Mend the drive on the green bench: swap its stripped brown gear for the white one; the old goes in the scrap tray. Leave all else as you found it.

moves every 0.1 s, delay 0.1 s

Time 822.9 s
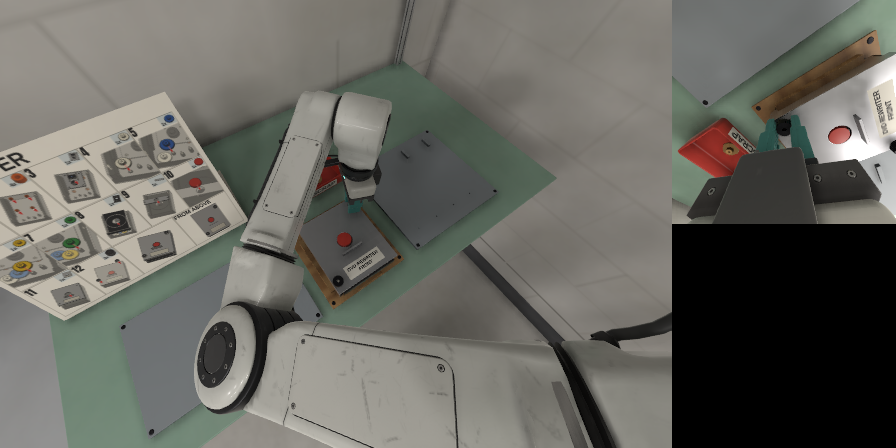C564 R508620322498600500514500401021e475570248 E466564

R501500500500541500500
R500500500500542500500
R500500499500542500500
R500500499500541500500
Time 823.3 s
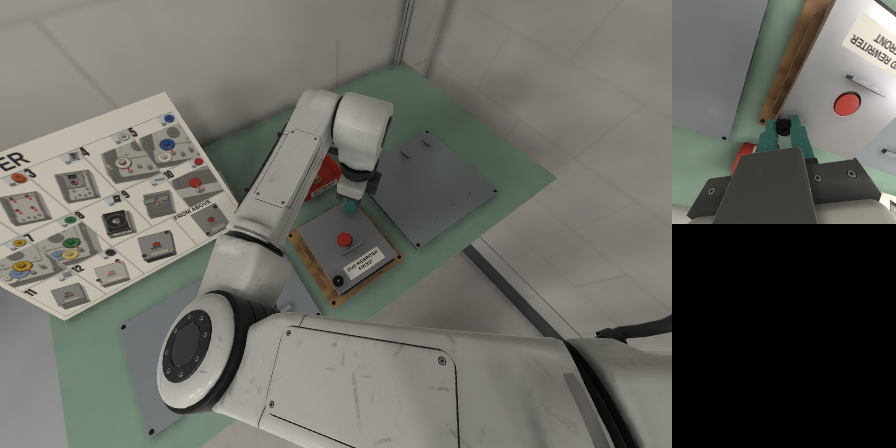C564 R508620322499600501456500410021e471562249 E466564

R500500500500541500500
R501500500500541500500
R500500500500542500500
R500500500500533500500
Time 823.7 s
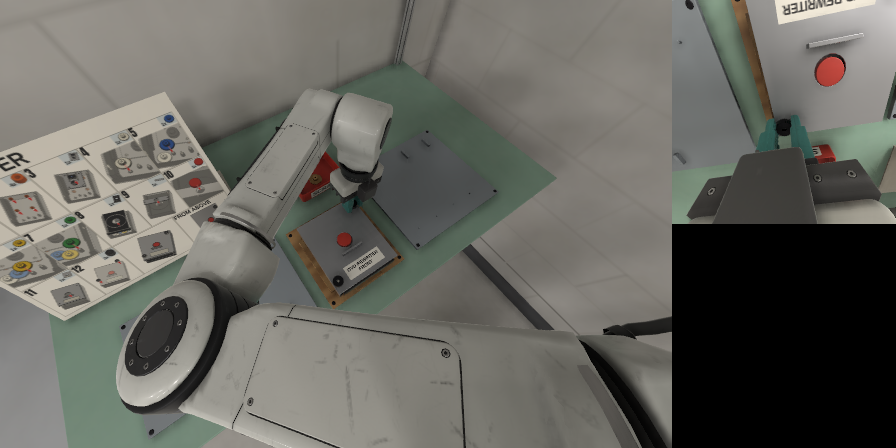C564 R507620323499600502413500451021e468555250 E466564

R500500500500517500500
hold
hold
R500500500500499500514e502507499
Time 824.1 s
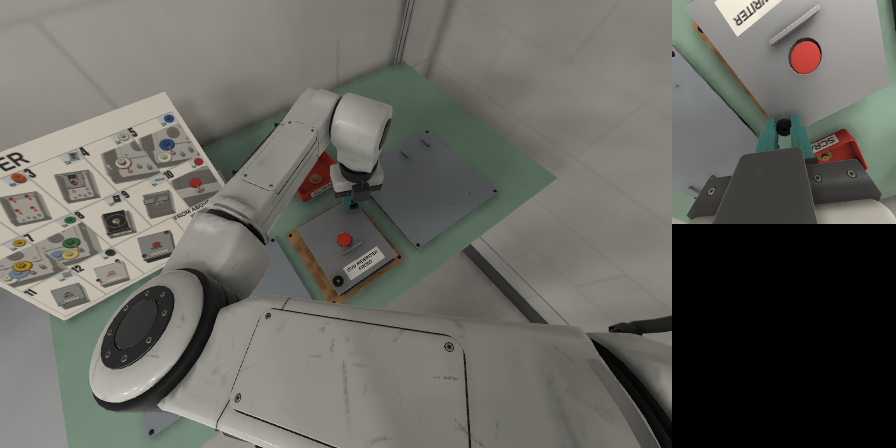C564 R507620323500600502402500479021e467552251 E466564

R500500500500499500512e502507499
Re502503500
hold
hold
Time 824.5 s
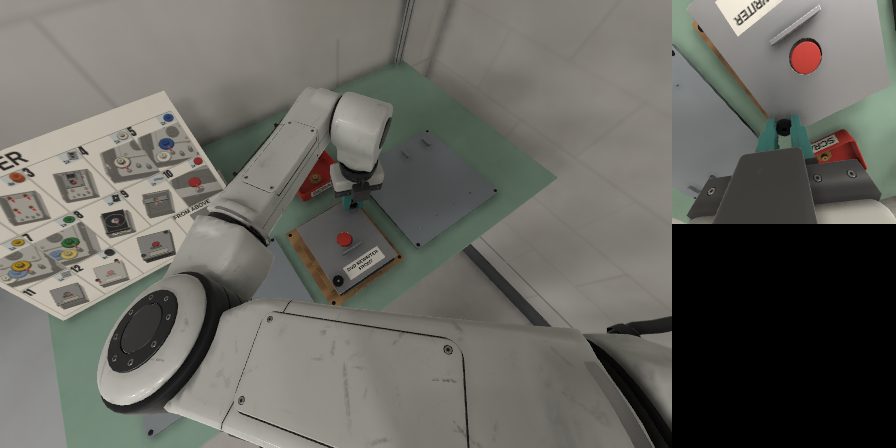C564 R507620323500600502402500478021e467553250 E466564

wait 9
R500499499500500500496
hold
hold
hold
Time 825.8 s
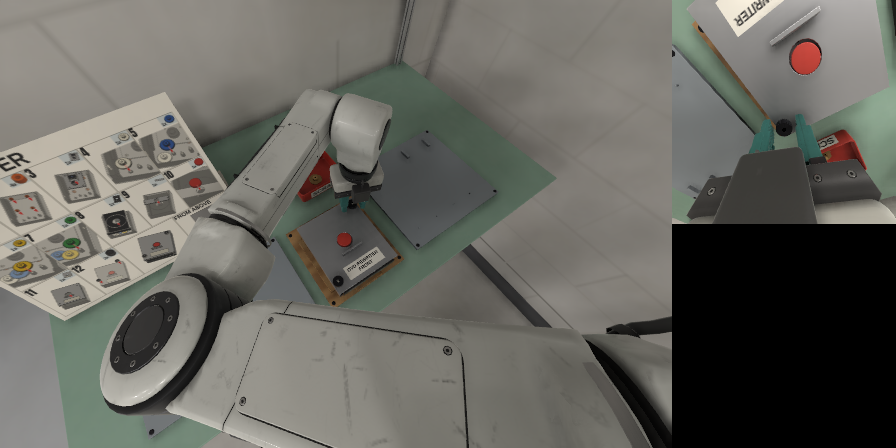C564 R507620322500600502402500478033e467554250 E466564

hold
R501500500500500500496
hold
R500500500500500500496
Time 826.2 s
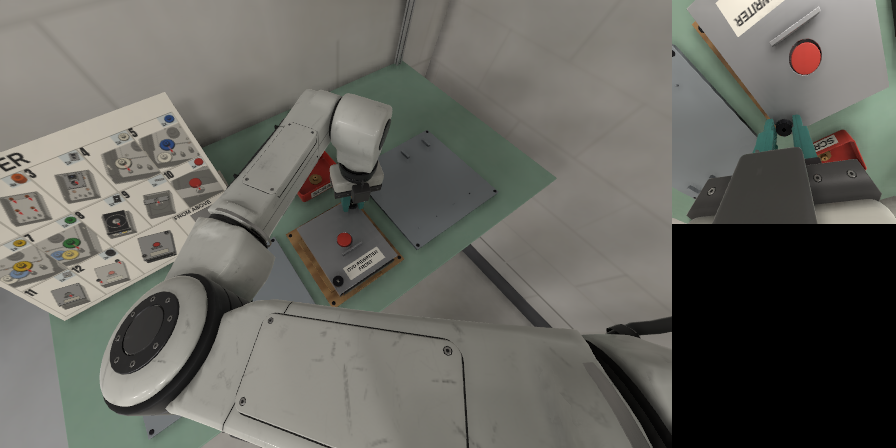C564 R507620322500600502402500478025e467554250 E466564

hold
R500500500500500500496
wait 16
R500500500500500500514
R500500500500500500512
hold
hold
hold
hold
hold
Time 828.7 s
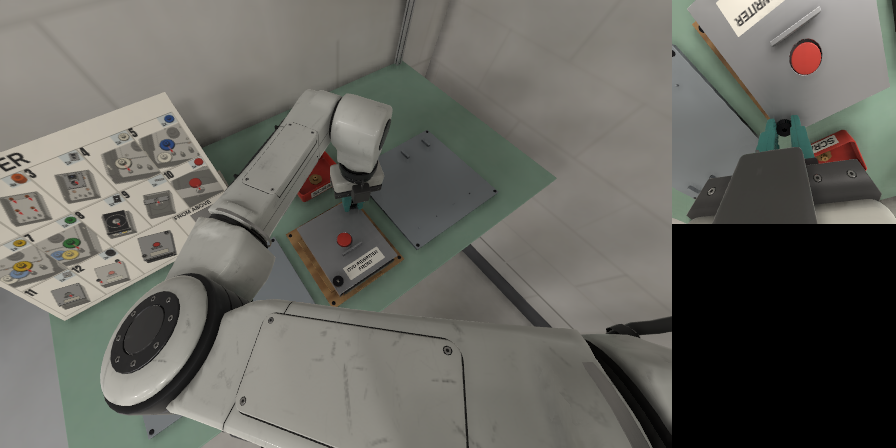C564 R507620322500600502402500478021e467554250 E466564

hold
hold
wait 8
R500499500500493500500
R500499500500481500500
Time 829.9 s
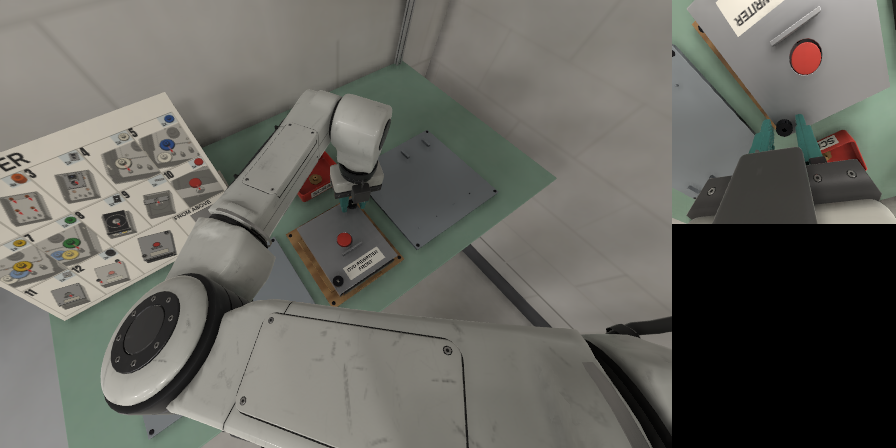C564 R507620322500600502402500478033e467554250 E466564

R500500500500472500500
R500500500500468500500
R501500499500467500500
R500499500501468500500
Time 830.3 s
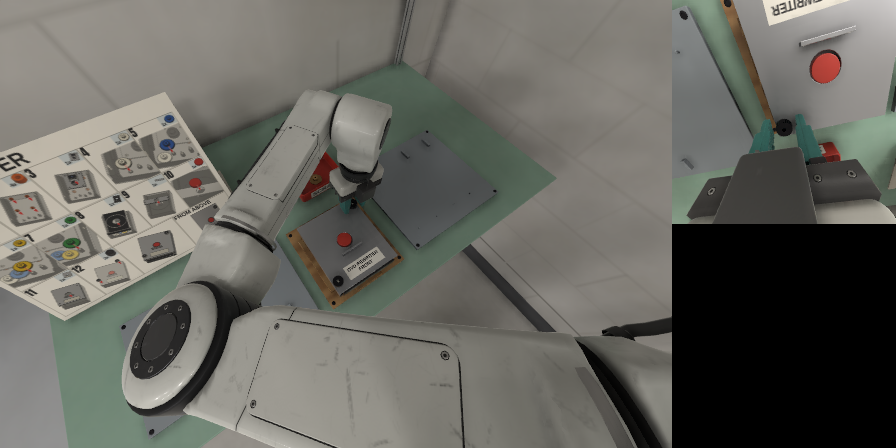C564 R507620322500600501416501446033e469558249 E466564

R500500500501468500500
R500500500500468500500
R501500499500468500500
R501500500500468499500
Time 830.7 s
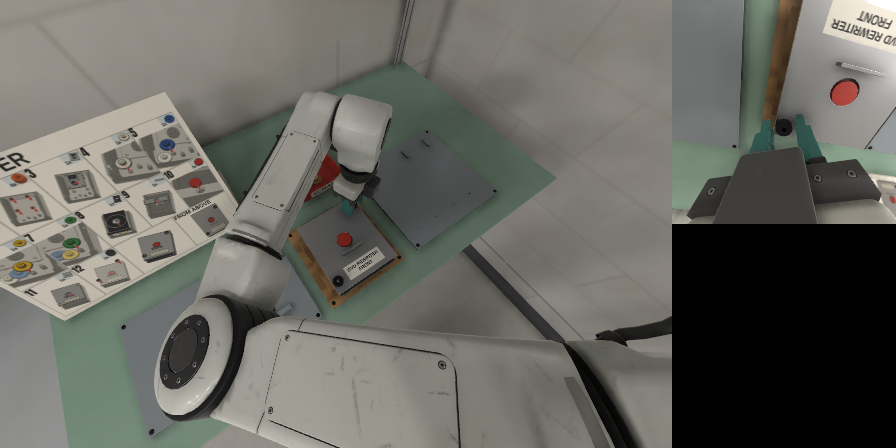C564 R507620322499600502449501414033e472564248 E466564

R500499500501468500500
R500500500500468500500
R500500500500468500500
R500500500500468500500
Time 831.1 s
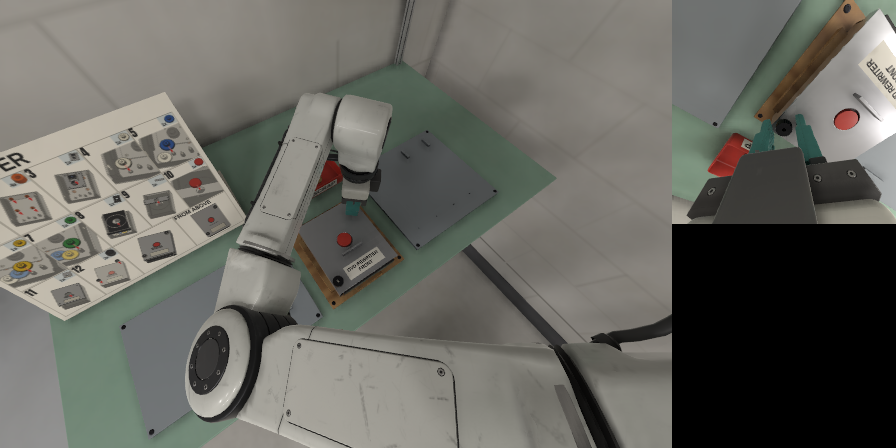C564 R508620322499600502493502400033e475570247 E466564

R500499500500468500500
R500500500500468500500
R500500500501468500500
R500500499501468500500
